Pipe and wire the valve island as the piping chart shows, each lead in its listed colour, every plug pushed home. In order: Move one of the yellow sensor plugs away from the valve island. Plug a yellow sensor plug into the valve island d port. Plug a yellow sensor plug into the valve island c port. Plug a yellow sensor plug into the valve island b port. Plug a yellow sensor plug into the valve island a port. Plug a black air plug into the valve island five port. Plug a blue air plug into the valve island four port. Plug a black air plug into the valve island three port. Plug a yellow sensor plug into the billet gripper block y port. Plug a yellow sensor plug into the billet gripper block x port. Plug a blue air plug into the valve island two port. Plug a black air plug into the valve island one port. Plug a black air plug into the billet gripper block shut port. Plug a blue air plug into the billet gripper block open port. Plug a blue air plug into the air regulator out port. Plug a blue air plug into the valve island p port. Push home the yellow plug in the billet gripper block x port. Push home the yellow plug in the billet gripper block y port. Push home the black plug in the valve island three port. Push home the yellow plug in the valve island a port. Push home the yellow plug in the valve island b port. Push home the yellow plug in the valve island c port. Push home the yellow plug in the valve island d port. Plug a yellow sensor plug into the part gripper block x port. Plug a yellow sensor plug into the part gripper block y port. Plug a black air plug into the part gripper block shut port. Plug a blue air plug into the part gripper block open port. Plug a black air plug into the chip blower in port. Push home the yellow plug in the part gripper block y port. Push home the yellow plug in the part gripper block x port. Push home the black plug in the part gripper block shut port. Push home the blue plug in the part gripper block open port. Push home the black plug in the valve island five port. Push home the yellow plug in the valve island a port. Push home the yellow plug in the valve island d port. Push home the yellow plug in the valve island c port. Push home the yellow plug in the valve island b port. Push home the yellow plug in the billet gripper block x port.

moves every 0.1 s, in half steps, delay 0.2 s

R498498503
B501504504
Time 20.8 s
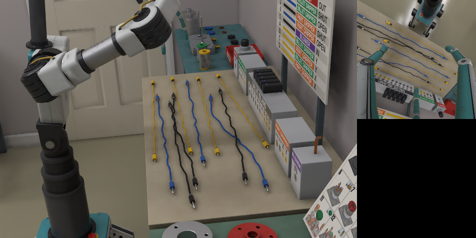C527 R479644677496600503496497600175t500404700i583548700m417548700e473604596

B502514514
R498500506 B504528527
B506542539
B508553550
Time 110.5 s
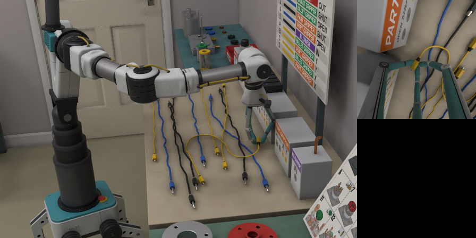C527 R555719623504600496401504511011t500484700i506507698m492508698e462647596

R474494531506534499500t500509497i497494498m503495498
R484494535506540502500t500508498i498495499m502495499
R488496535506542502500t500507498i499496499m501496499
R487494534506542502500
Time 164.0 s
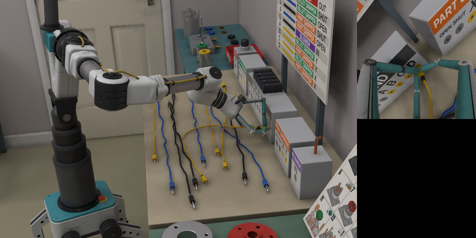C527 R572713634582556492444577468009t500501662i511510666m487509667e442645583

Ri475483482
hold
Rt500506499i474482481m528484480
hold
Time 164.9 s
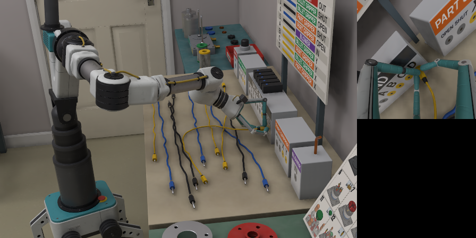C527 R572713634582557492444577468011t500504659i512510668m487508669e443645583

R489502498t500499500i500499499m500500499
R485504497503502502500t500496500i503502500m497502500
R481504497507506504500t500486504i506502500m494504499
R478506497510510507500t500484506i505501500m494503498
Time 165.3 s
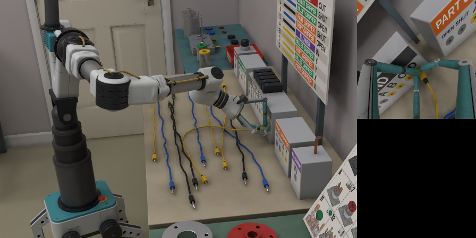C527 R573713634582556492445577468010t500503659i512510668m486508669e442645583

R478506497512512508500t500486506i502499499m498501498
R478506497512512508500t500493504i499498499m502499499
R482506498511508505500t500496502i498498500m504498500
R488504499508504503500i498498500m504498500
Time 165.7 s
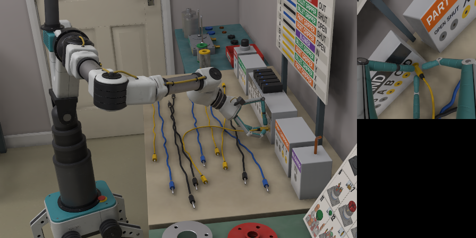C527 R569715633580559491441576474025t500487665i517511668m480511667e441645582

R493502500503502502500t500499501
hold
hold
hold
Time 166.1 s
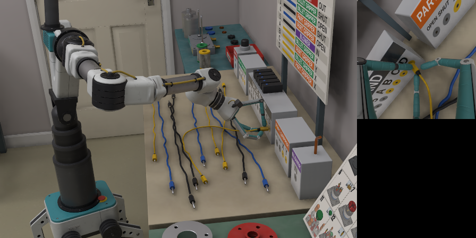C527 R567716632578562491438576481022t500483667i515509667m485509667e440645582

Rt500501499i499499499m501499499
R497496501t500504498i495497498m505497498
Rt500504500i496498500m504498500
Rt500505498i494497498m506497498
R496494499t500509495i490494494m510494494
Rm510493493
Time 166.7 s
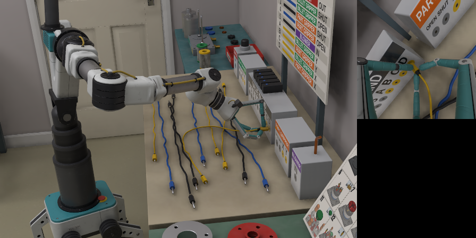C527 R567716632578562491438576481015t500486666i512507666m488507666e440645582

Rt500509495i490494494m511492493
R497498501
Rt500511495i487493492m513492492
Rt500512494i485491491m515491491
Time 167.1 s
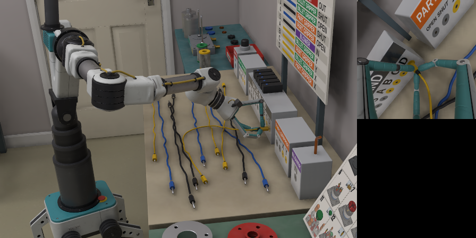C527 R567716632578562491438576481010t500488664i509506665m490506665e440645582

Rt500514493i483490489m518490489
Rt500516492i481488487m520488487
Rt500516491i480488486m521488486
Ri480488485
hold
Rm521488485
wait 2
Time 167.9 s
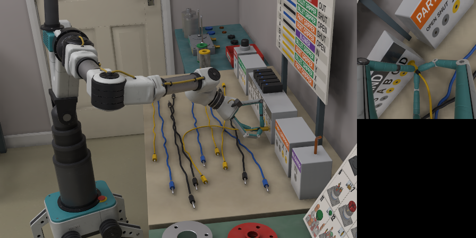C527 R567716632578562491438576481009t500489664i509506666m490506666e440644582

R502500501
R503500502
R505500503
R509500504
R514500504
R516500506t500514493
R517500507
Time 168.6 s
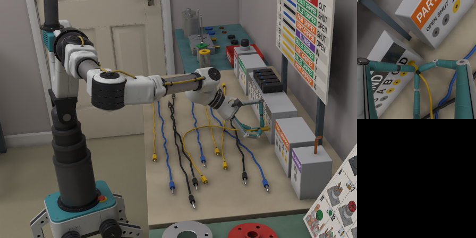C527 R567716632578562491438576481009t500490663i509507666m490507665e440645582

Rt500513494i479486484m521486484
R511500505
Rt500512496
hold
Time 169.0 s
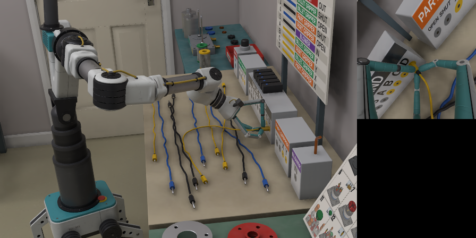C527 R568716633578562491438576481009t500491662i509507665m490507665e441645583

hold
R508500503
R503500502
R500500500
R496500499i479486483m522487483
R496500499
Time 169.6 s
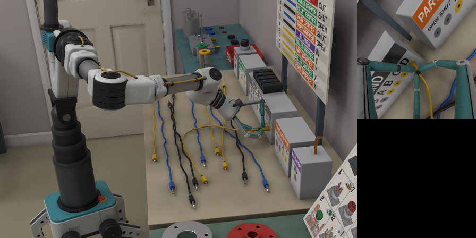C527 R568716633578561491438576481009t500491663i509507666m490507666e441645583

R496500499
R496500499
hold
hold
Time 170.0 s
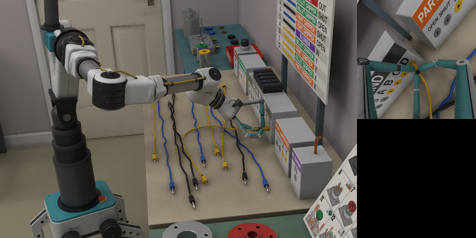C527 R568715633578561491438576481009t500490664i509506666m490506666e441645582

Rt500512496
hold
Rt500506498i489493492m512494492
Rt500500499i499500500m501500500
R496500499t500499499i501501500m499501500
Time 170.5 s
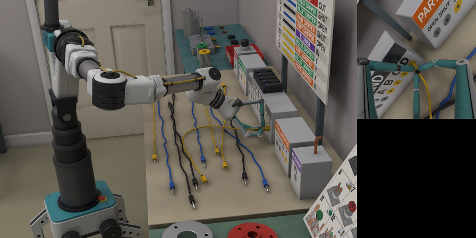C527 R568715633578561491438576481009t500489664i509506666m490506666e440645582

Rt500499500
R489492502
R476482503t500499500i501501500m499500500
R455466503t500495500i506503500m495503500
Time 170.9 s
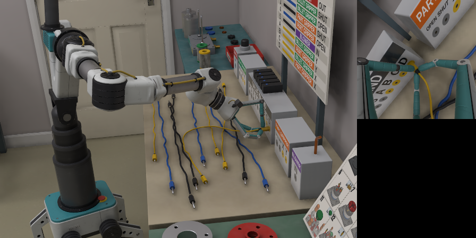C527 R567716632578562491438576481012t500488664i510506666m489507666e440645582

R436444503t500494502i506503501m494503501
R428434500t500495503i505502501
R432438500t500497503
R451454501i501501501
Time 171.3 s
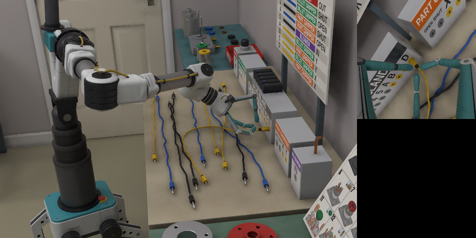C527 R560710632578562491438576481023t500483665i515509667m484509667e435643580

hold
R491488503
Ri501500500
Rt500499500
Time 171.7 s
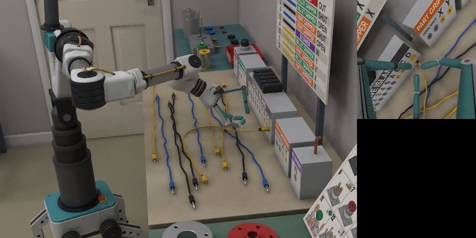C527 R552703632578562491438576481026t500481667i516510668m483510667e426641577

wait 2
R497498498500504500500t500499500i501501500m498501501
R493498496502510501500t500499500
R491500492502518504500
R491502489504524505500
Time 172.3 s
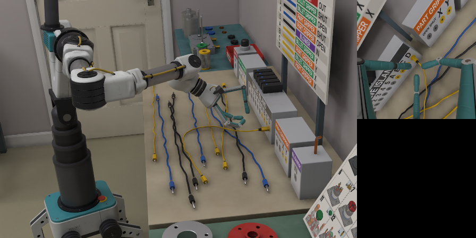C527 R552703632578562490437576481028t500479667i518510668m482510667e426641577

R489504483504532508500
R487506479506536509500
R485506476506540509500
R484506477506542509500
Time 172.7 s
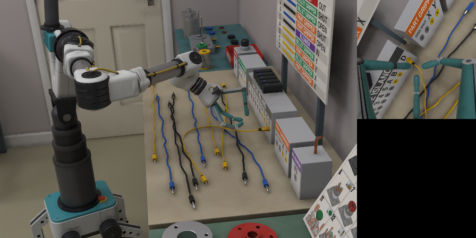C527 R550704628573565481433574493030t500479667i518511668m482511668e429641578

R482506476506542509500
R484506477505542511500
R484506477506542509500
R484504477506542509500
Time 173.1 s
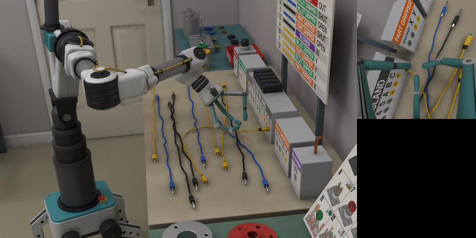C527 R547706623563570467430570513030t500479667i518511668m482511668e436643580

R484504477509542508500
R484500477510540507500
R484500477510540507500
R484498477508540506500
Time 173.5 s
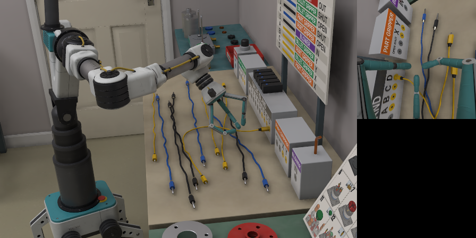C527 R544708617549575456432565534030t500479667i518511668m482511668e442644583

R484498477509542504500
R484500477509542504500
R483500474511542505500
R485502476511540505500
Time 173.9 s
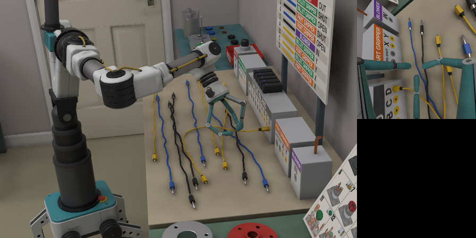C527 R540709612535579450441560554030t500479667i518511668m482511668e446644585

R485504476509540504500
R484506477511542502500
R484508477510542499500
R484510477511542498500
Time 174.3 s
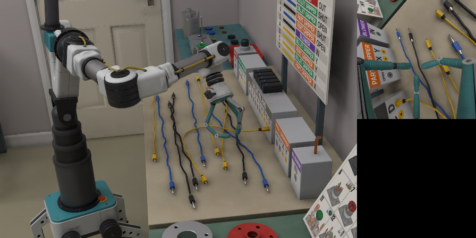C527 R537710607521583449455555570030t500479667i518511668m482511668e449645587

R484512477511540498500
R484512477513540499500
R485514476513540499500
R484514477511540498500
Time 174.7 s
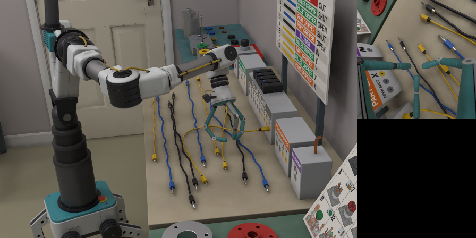C527 R533713603509587451474550583030t500479667i518511668m482511668e451645588

R486514478510536499500
R488510482508532498500
R489508488507524500500
R491504492504516498500
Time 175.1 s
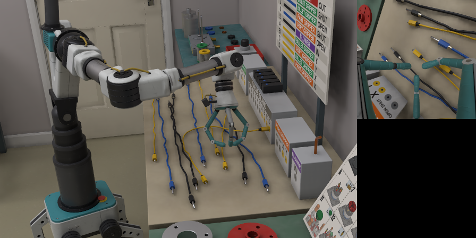C527 R530716599498590456495544590030t500479667i518511668m482511668e451646588

R493500496503508499500
hold
hold
hold
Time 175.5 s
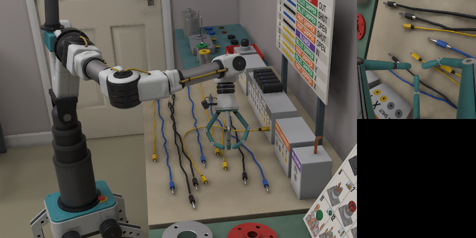C527 R528718598495591459504541591030t500479667i518511668m482511668e451646588

hold
R493504496496500499500
R490512486493498500500
R483524474487498501500
R480532465486496500500t500502500i498499500m502499500
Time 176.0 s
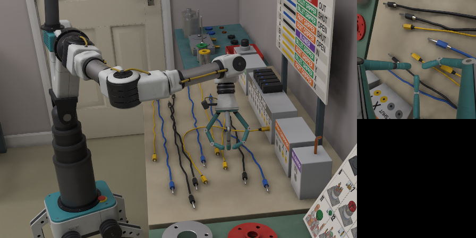C527 R528718597495591458504542591030t500479667i518511668m482511668e451646588

R479536467486496500500t500503498i497498498m503498498
R482536473488496499500t500502500i499499500m502499500
R488532485493498500500
R494528494
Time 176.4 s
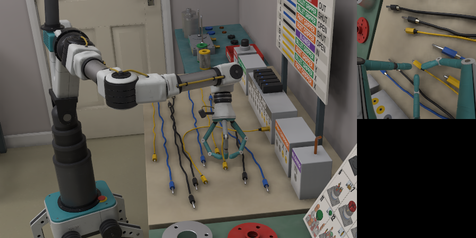C527 R525724591495587451502549587025t500481666i516510667m484510667e449646586

R498520499
R497512501
Ri500501501
hold
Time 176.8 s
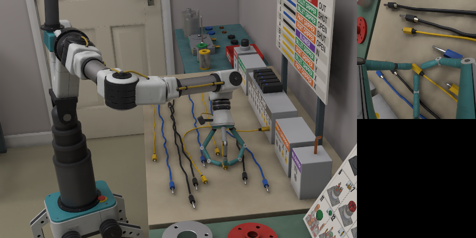C527 R525728589496586449501551586024t500481667i517508667m484509667e448647586

Rt500503500i498501501m502501501
Rt500505500i496500501m504500501
hold
Rt500502499i499501500m501501500
R498506499t500504497i498500498m503499498
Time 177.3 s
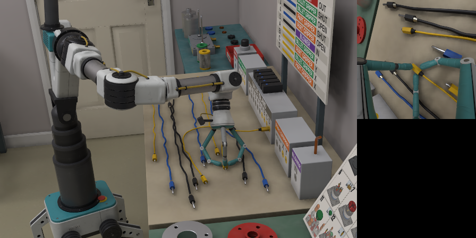C527 R525728589496586449502551586020t500483667i515507666m485507666e448647586

hold
Rt500503499i498500500
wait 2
R497500501
R497496501i498500500
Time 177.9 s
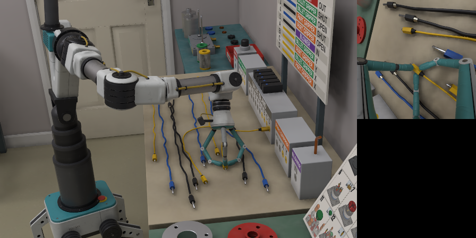C527 R525728589495586449501551586016t500485665i513506665m487506665e449647586

R497490501
R497484501t500502500i497499499m503499499
R497478501t500503499
R497474501t500503499i496499499m504498499
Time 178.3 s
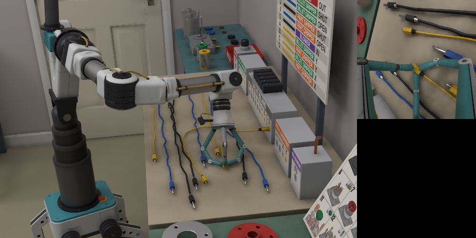C527 R525728589495586449501551586015t500487666i513506666m487506665e448647586

R497468501t500503499i495498499m505498499
R499464502t500503499i494498498m507497498
R499466502t500503499i493497497m507497497
R497472501i492497496m508497496
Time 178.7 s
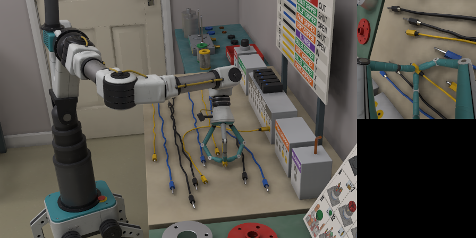C527 R525724589495586449501551586012t500490665i512506666m488506666e448646586

Rt500502499i491497495m509497495
Rt500502499i490497495m510497495
R496496502
Rt500500501i492499496m509498496
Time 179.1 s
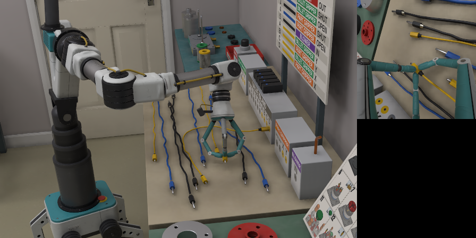C527 R525720589496586449501551586010t500492664i512505666m488505666e447645586

Rt500499501m508499496
Rt500498502i493500497
Rt500498502i494500497m507500497
Rt500498502i494501498m506501497
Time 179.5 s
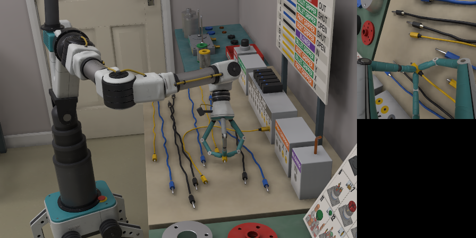C527 R525720589495586449501551586010t500492664i512505666m488505667e447645586

R499496502i495501498
R498496506498496499500t500499500m505500497
R499494512498490499500t500500499i496499498m504499498
R501490520496482499500t500501499
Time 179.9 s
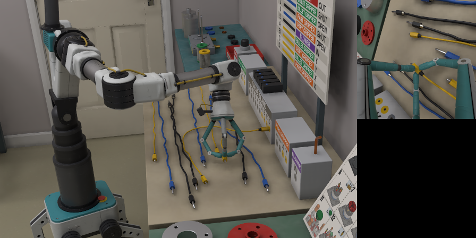C527 R525720589495586449501551586012t500490666i512506667m488506667e447645586

R502486526496474499500i494498497m506498497
R504484534496466499500t500503498i493497496m507497496
R503484538497462498500m507497497
R504482541495460497500t500501499i493498497
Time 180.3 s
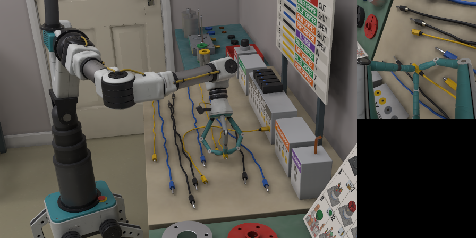C527 R526719592502585447492553584011t500490665i512506667m488506666e447645585

R505482542494460498500m507498497
R505482542494458498500t500499501i493499497m506499497
R505482542496458499500i494500497
R504482541494458498500
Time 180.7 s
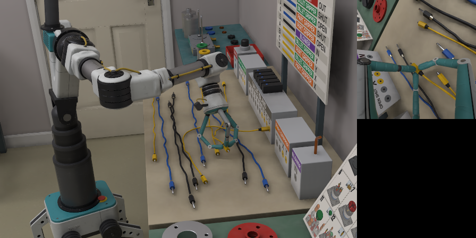C527 R529716599516583446473556578010t500492664i512505667m488505667e444644584

R507482541494460498500
R508484542493460500500m506500497
R512484539492462502500
R517486540488462504500
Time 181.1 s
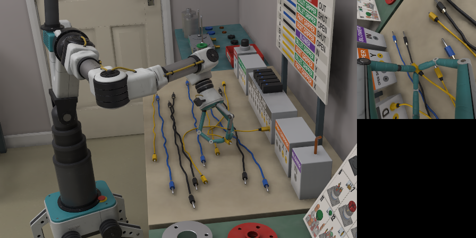C527 R531713607529581449455559567011t500491665i512505667m488505667e442643583

R520488538487462506500
R522490539486462507500
R523490534483464508500
R522490536483464508500
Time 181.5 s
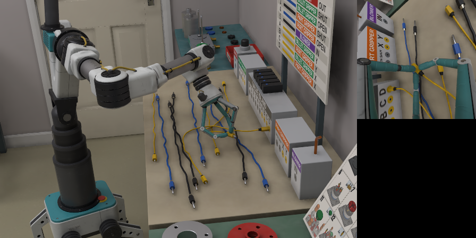C527 R536711614539578451439561550011t500491665i512505667m488505667e443643583

R523490537482464509500
R524492536483462508500
R524494536481464507500m507499497
R524498536482464505500
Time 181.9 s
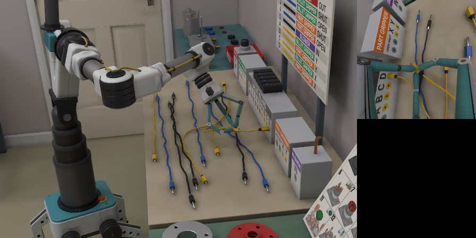C527 R541710620545576453427562529011t500491665i512505667m488505667e446644585

R524500536481464504500
R523504534480464501500t500499501
R523506534481462499500i493500497
R524508536481462499500
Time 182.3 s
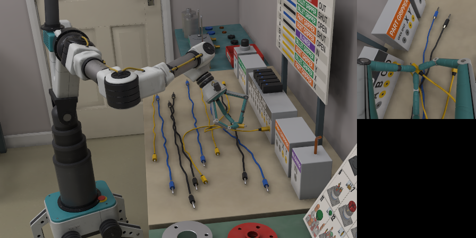C527 R546710627553572455421561505011t500491665i512505667m488505667e449646587

R525506534481464499500
R525508534481464499500
R527508532481466499500i494499497
R530512530484472499500
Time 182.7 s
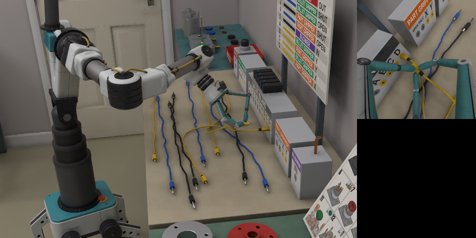C527 R551711633562567460423560481012t500490665i512506667m488505667e451647588

R535514523488478499500
R537518517493486500500
R532514509
R523512508498496499500
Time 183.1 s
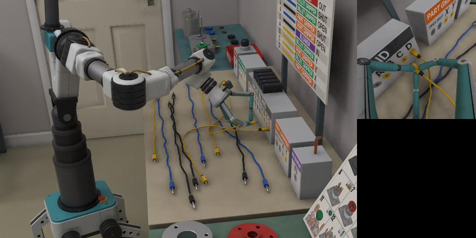C527 R558714638568564464427557463012t500490665i512506667m488505667e453649589

R514506504
R506502502
hold
hold
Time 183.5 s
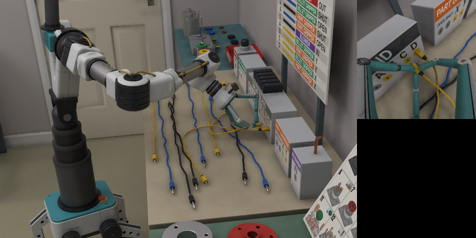C527 R562716640569563465428557460012t500490665i512506667m488505667e456650591

hold
Rm507500496
hold
hold
hold
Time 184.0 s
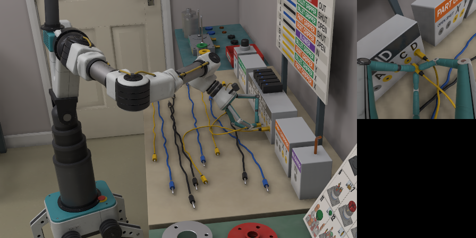C527 R563716640570563465428557460012t500490665i513506667m488506666e456650591

R501496503t500501500i493499497m507499497
R505496503
R511498502
R513498502t500502499i491498496m509498496
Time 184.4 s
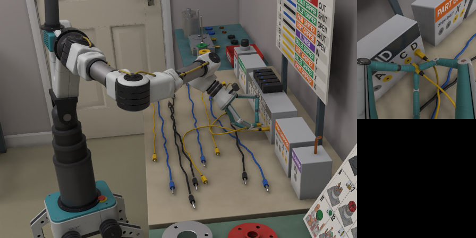C527 R563716640570563465428557460012t500490665i513506667m488506666e456650591

R511496502t500506496i487496493m513495492e508496506
R508494503i486495492m514495492
R505492503
R502492504t500501500
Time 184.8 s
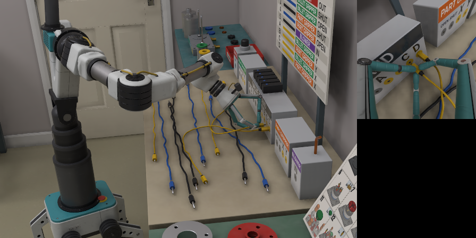C527 R565716640569563465428557460009t500493663i512505667m488506666e457651592

R502492504i486496492
R504492505
R504492505t500500501i487497493m513496492
hold
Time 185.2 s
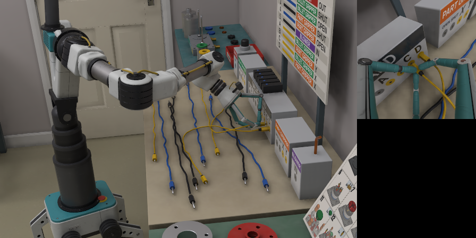C527 R566715640570563465428557460009t500494663i512505666m488505666e458650593

R502494504
Rt500499501i487498493m513497493
Ri487498494
Rt500499501
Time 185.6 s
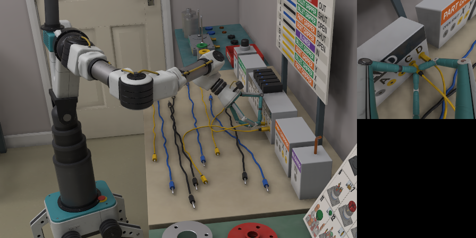C527 R566715641570563465428557460009t500494663i512505666m488505666e459650593

Rt500502498i489496495m510496495
hold
Ri490496495
Rt500503498i487494493m513494493
R502496501499496497500t500508495i480491488m519491488
R502498501500494493500t500509494i478490486m521490486
